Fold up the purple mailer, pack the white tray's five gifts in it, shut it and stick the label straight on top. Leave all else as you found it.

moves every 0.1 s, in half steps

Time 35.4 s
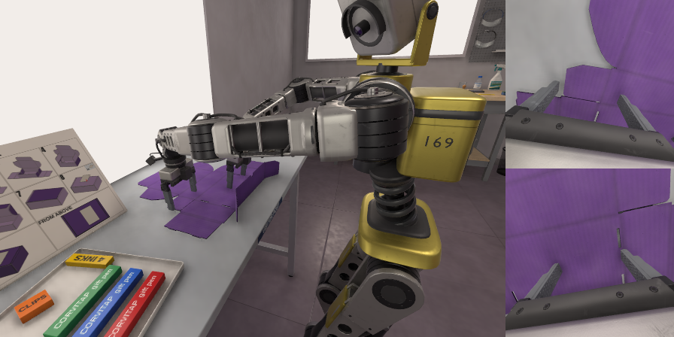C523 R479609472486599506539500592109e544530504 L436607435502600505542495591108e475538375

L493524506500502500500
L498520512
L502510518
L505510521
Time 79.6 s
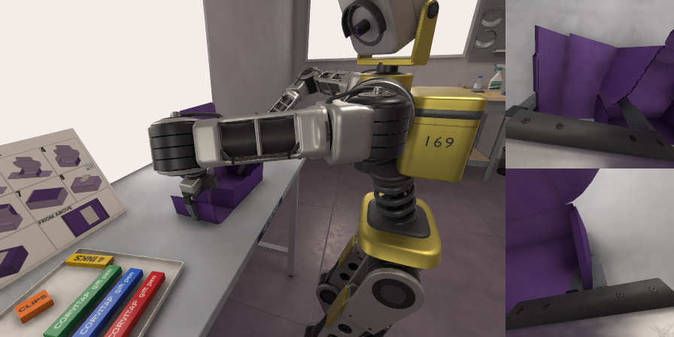C523 R482607485457588521543500590009e555522512 L458606423510597523541475588110e468531344

L510458523534502483500
L512450524540502481500
L514448529537500482500
L515450534534500483500
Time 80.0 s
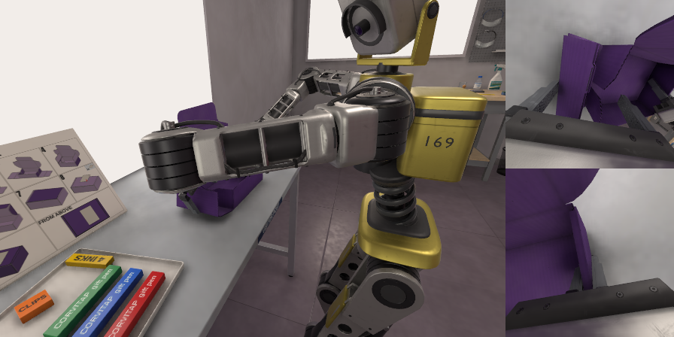C523 R482607485457588521543500590009e555522512 L458596423519589542538454580110e470532334

L519456540532502484500
L519466535527502487500
L506488511
L492512482e509512471
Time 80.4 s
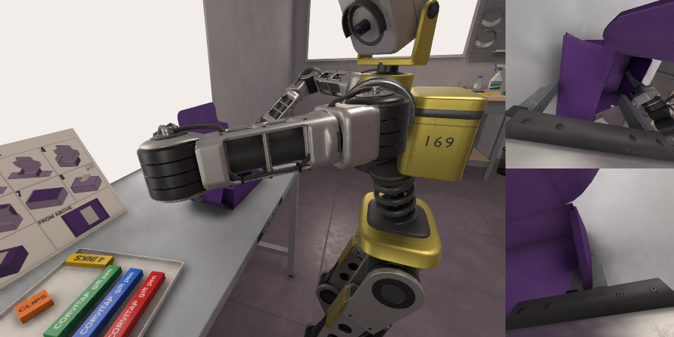C523 R482607486457588521544500590009e555522512 L460588426525581553535441573110e470533330

L483532466e510516468
L481544465e510522474
R498532499 L486552480e507524488
L496546500503500499500e501518503
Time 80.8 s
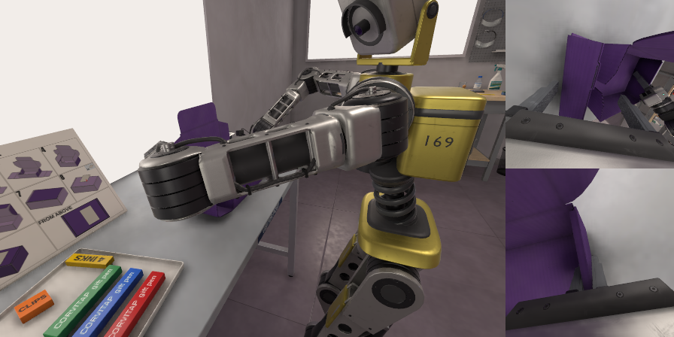C523 R482607486457588521544500590009e555522512 L457595420526579555534439571110e472537326

R498532499 L507528522503500499500
L512506535503500497500
L513482533506500496500
L508464524511500494500
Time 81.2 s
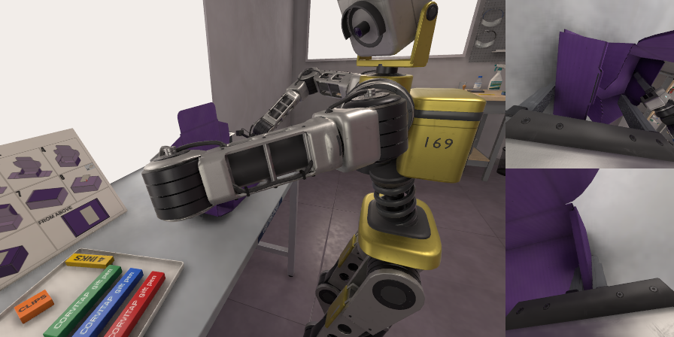C523 R482607486457588521543500590009e555522512 L460598424527577558533436569110e472539329

R498532499 L508456523516500493500
L507458522516500491500
L508462524516500491500
L510468530513500494500
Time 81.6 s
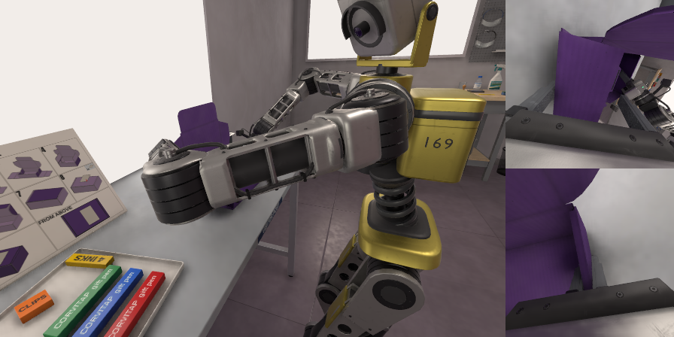C523 R482607486456588521543500590009e555522512 L462589429531568566530427562110e472540328

L513476537510500495500
L513484537
L508494524
hold
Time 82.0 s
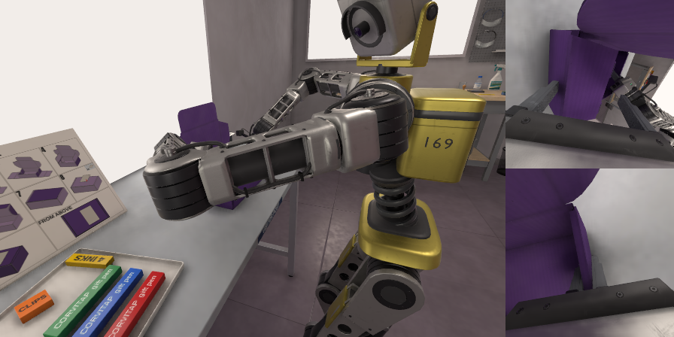C523 R482607486456588521543500590009e555522512 L465584435533565569528424558110e471540331

L499502504501500498500
hold
hold
L497510507497500501480
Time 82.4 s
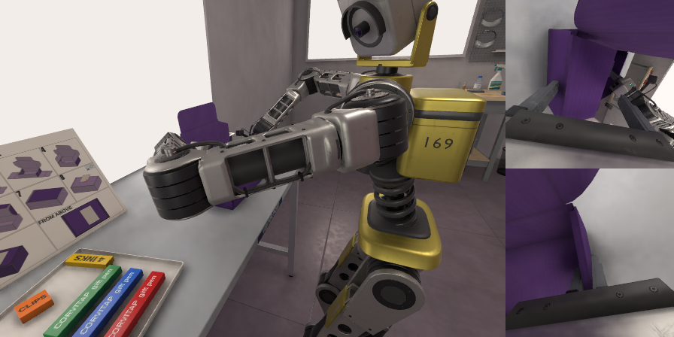C523 R482607485457588521543500590009e555522512 L465584435533565569528424558110e471540331

L498520510492500503460
L496526509481498510500e491472522
L496524509472498517484e488458536
L491526507468498522500
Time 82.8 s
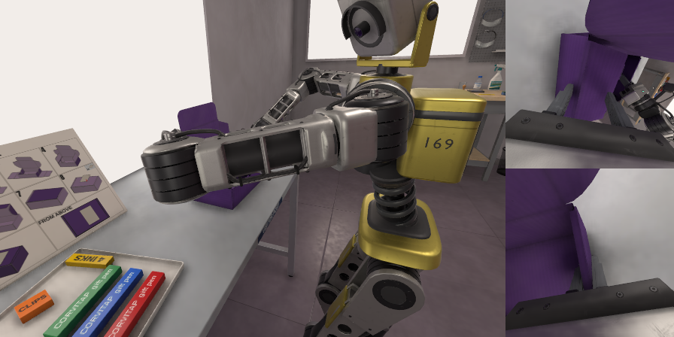C523 R482607486457588521544500590009e555522512 L464589435526577559533436569057e470535335

L489522511467498524491
L486522509468496526500
L484518513468496526497
L483520511468496526500
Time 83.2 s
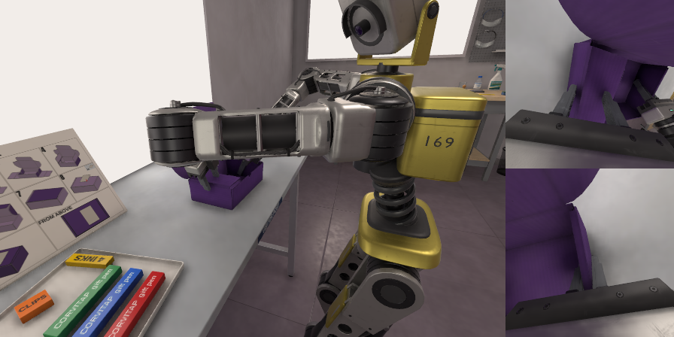C523 R482607486457588522544500590009e555522512 L462592436509592537541462583048e468526346

L483522511468496526500
L485526511471496525500e508472568
L486528509474496524495
L487534506479496522500
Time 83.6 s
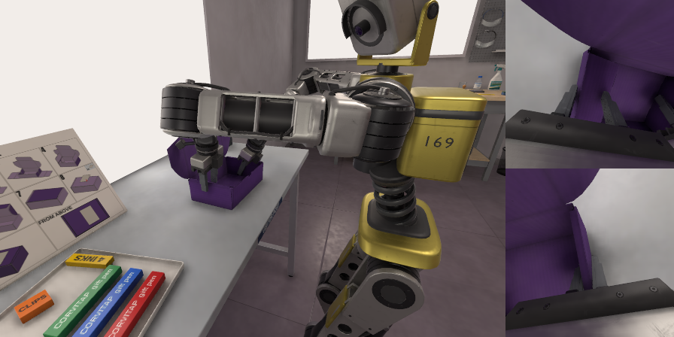C523 R482607486457588522544499590009e554522512 L459596437491598515543490590044e470520360

L492540505488498521494
L493542502497498518500
L495546502507500516490
L494542500508500514490
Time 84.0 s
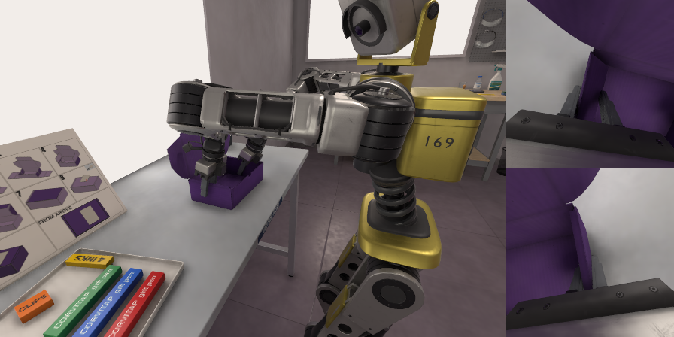C523 R482607486457588522544499590009e554522512 L457602436476596511543500590033e470521364

L497540501506500513494
L498536499503500508500
L499526497502500505490
L498520495500500504490
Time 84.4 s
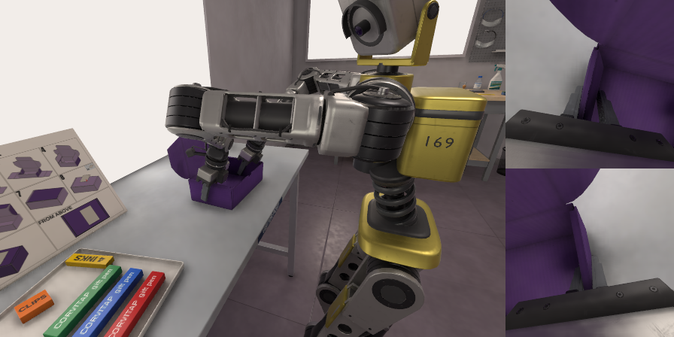C523 R482607486457588522544499590009e554522512 L457606436469594515543500590026e470522363

L498514495502500507490
L497510492503498510490
L495506492505498510490
L493500495507498516490e500492496
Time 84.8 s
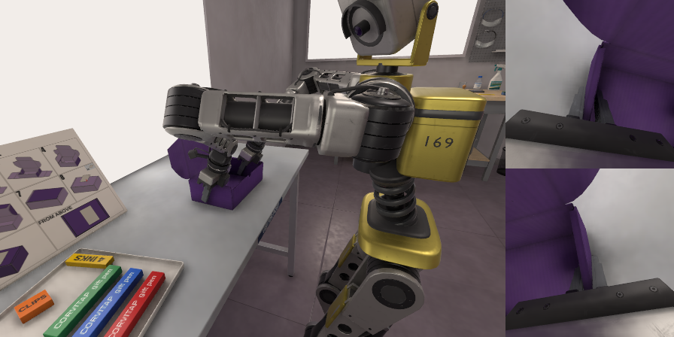C523 R482607486457588521544500590009e555522512 L456606434463591519543499590016e470522361

L494494500508498518492e501490503
L494494504506500513493
L494498504502500507494
L496498505502500505494
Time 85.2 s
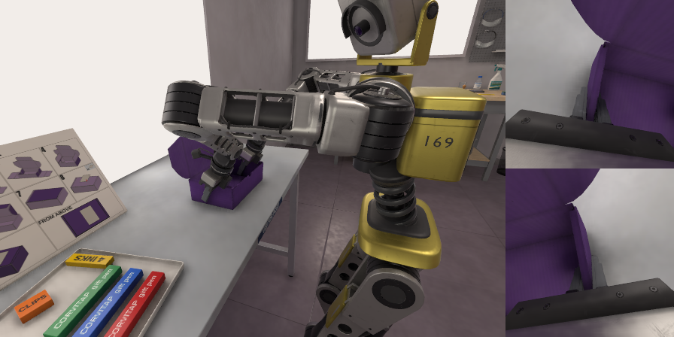C523 R482607486457588521543500590009e555522512 L456606433456587521543500590010e470520362

L496500505503500503495
L495500507503500503495
L495500507503500503495
L495504507501500503495
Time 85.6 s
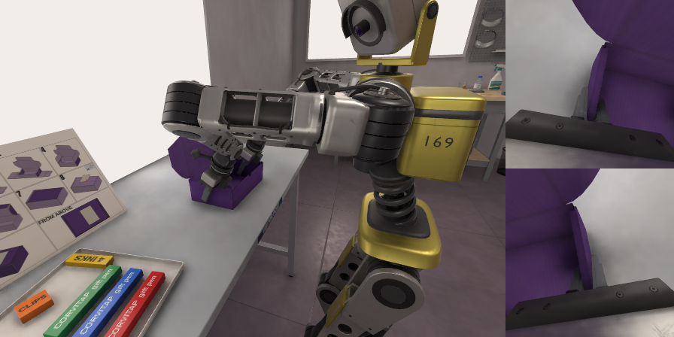C523 R482607486457588521543500590009e555522512 L456606433456587521543500590008e470520361

L495512507
L495516507
L496520505
L495528507
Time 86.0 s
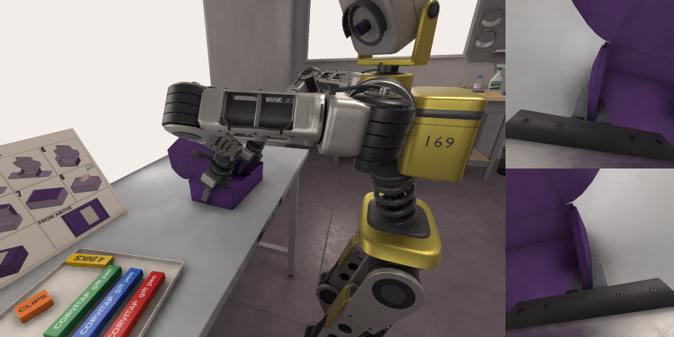C523 R482607486457588521544499590009e554522512 L456606433456587521543500590008e470521361

L495536507501500503506
L495538507
L496538505499500502504
hold
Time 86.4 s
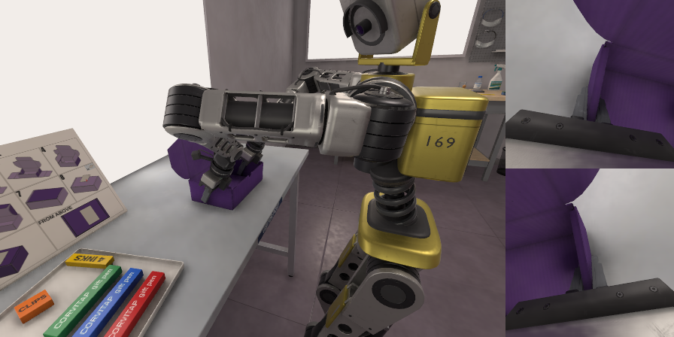C523 R482607486457588521544500590009e554522512 L456607433455587521543500590009e470522361

hold
hold
hold
hold
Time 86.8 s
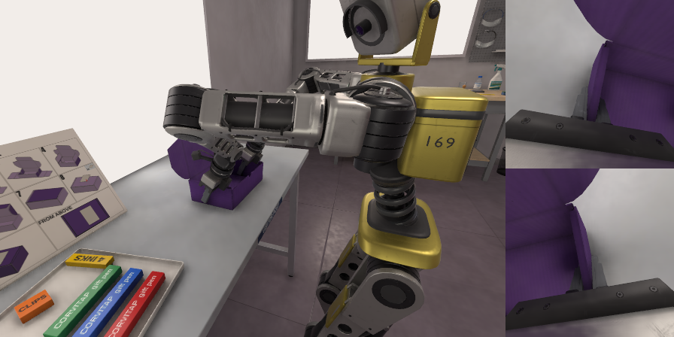C523 R482607486457588521544500590009e554522512 L456607433455587521543500590009e470522362

hold
hold
L498516506501500503509
L498502506
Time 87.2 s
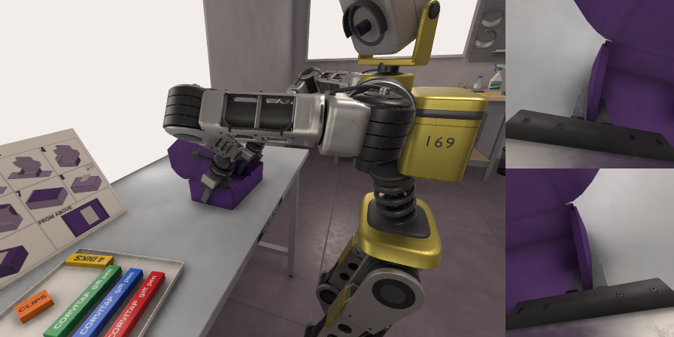C523 R482607486457588521544500590009e554522512 L456607433456587521543500590009e470522361

L498500506
hold
L498504506500500500507
hold
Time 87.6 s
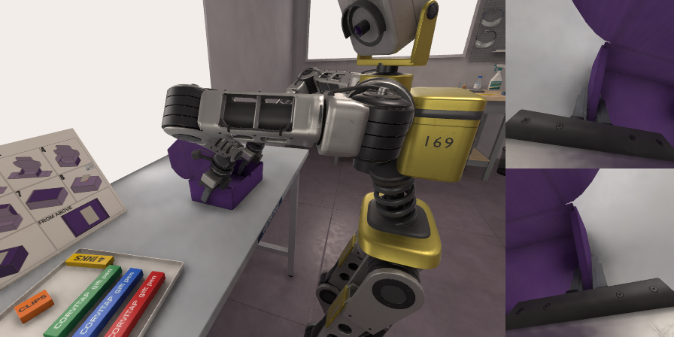C523 R482607486457588521544500590009e555522512 L456606433455587522543500590009e470522361

hold
L500504504
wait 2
L499502504500500500490
L497502501
hold
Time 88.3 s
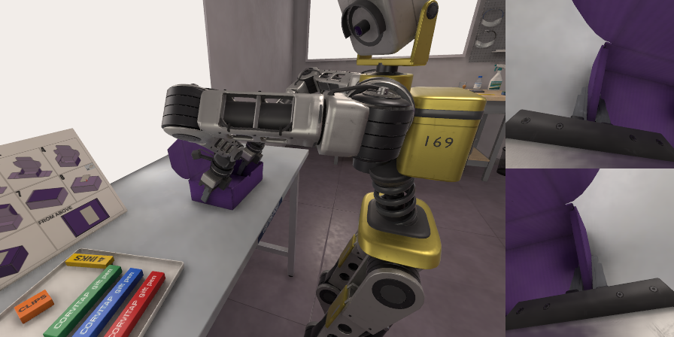C523 R482607486457588521544500590009e555522512 L456606433455587522543500590009e470522361

hold
L497510501
L497516501
L497522503e502506511
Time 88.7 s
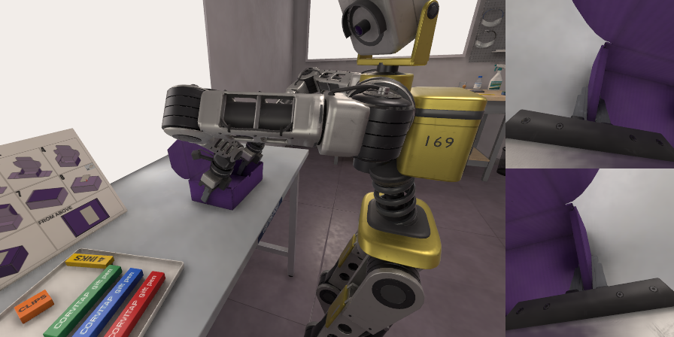C523 R482607486457588521544500590009e554522512 L456606433455587522543500590009e470522361

L497526503
L497532503
L495536502500500500505
L496538500
